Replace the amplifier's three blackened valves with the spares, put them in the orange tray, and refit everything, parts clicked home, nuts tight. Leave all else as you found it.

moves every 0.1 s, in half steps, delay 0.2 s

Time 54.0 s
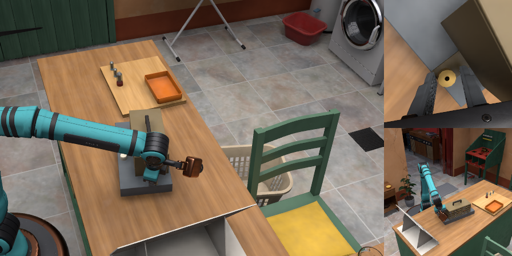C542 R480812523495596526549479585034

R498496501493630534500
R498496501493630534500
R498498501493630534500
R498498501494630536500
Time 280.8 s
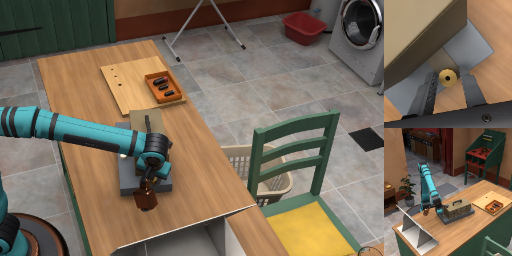C542 R479813522495597525600505500033

R496498501506370464500
R496498501506370464500
R496498501506370464500
R497498499507370466500
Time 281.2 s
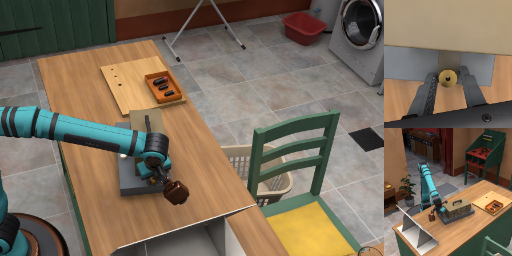C542 R479813522495597525577487562033

R497498499507368466500
R497498499507368466500
R497496499506368464500
R496496499506370464500
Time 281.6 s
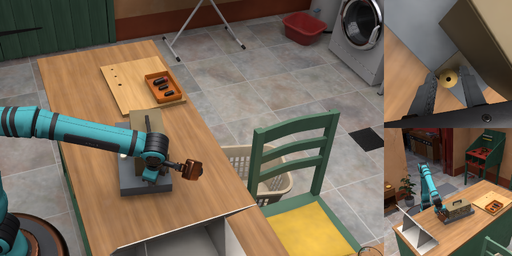C542 R479813522495597525497475597033

R496496499507370466500
R496498501506378468500
R498498501505410477500
R498498501504450486485
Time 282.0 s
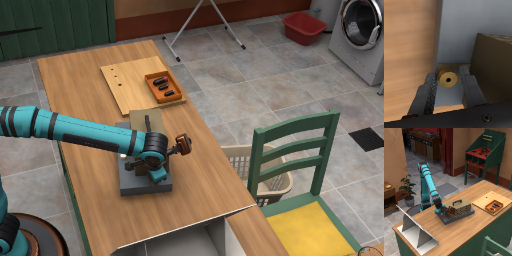C542 R479813522496597525428480567033

R500496500502492499500
R500496500501526508500
R498496501498568518500
R498496501497602527500
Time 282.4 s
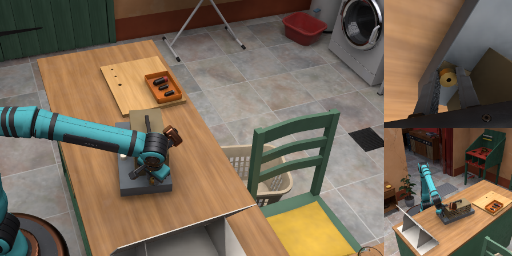C542 R479813522496597525425480563023

R498496501494624532494
R496498501495630534500
R496498501493630534500
R496498501493630534500
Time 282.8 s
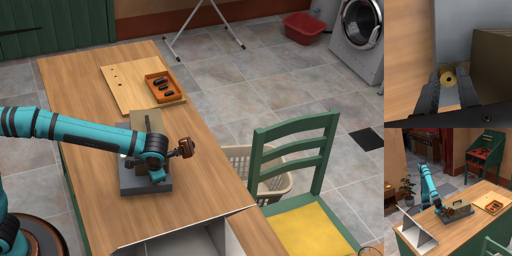C542 R479813522496597526478474594024

R496498499494632536500
R496498499493632534500
R496498499493632534500
R496498499493630534500
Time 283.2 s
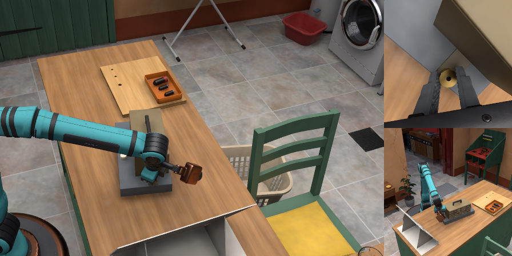C542 R479813522496597526564482575023

R496498501494630536500
R496498501494630536500
R498498501494630536500
R498498501494630536500
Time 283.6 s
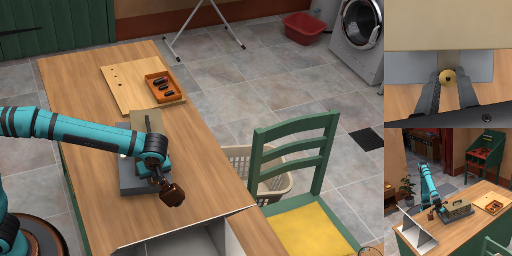C542 R480813522497597526600501509022

R498498501494632538500
R496496501494632538500
R496496501496632537500
R496496501496630537500
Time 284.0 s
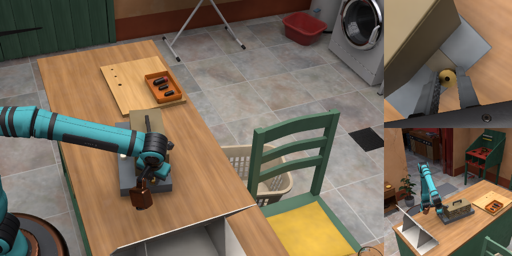C542 R480813522497597525575518436023

R496496501497618533500
R496496501500580523500
hold
hold
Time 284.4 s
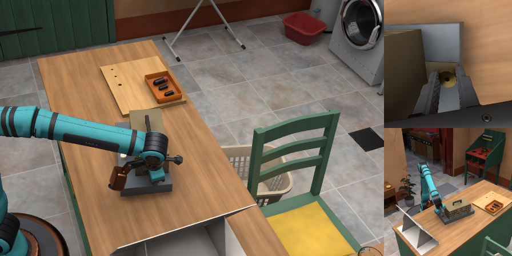C542 R480813522496597524520525405023

hold
hold
R496496501502492499514
R498496501502478495510
R498496501504442486500
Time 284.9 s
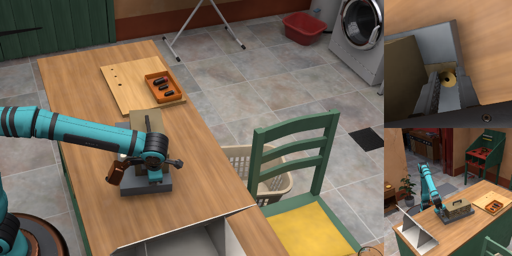C542 R480813522496597525518525405023

R498498501504408475500
R498498501506382468500
R498496501507372466500
R497496499507368466500
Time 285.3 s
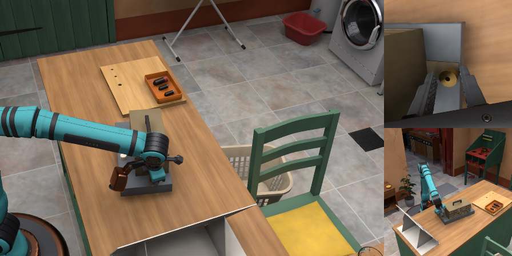C542 R480813522495597525552524418033

R496498499505368465500
R496498499505368465500
R496498501506370464500
R496498501506370464500
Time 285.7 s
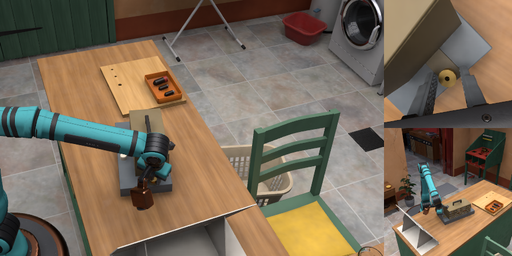C542 R479813522495597525599508490033

R496498501506370464500
R496498499506368464500
R496498499506368464500
R498498501506370464500
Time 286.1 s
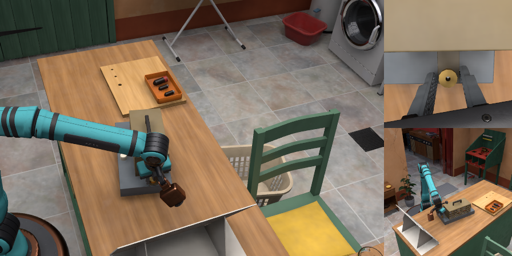C542 R479813522495597525583490555033

R498496501506370464500
R498496501507370466500
R498496501507368466500
R498498501507368466500
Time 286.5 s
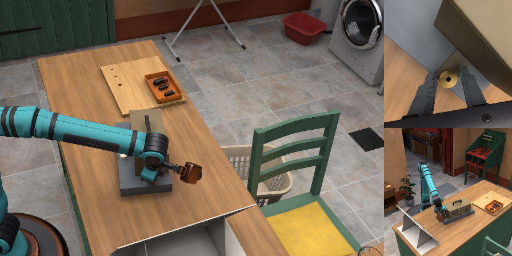C542 R479813522496597525518476595033

R498498501507368466500
R496498499506378468500
R497498499505410477500
R497496499504450486485
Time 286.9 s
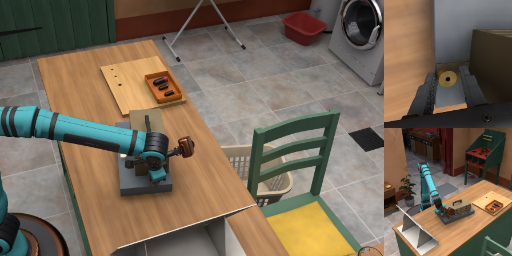C542 R479813522496597525434478572033

R499496498501492497500
R497496499500528506500
R496496499498568518500
R496496499497602527500
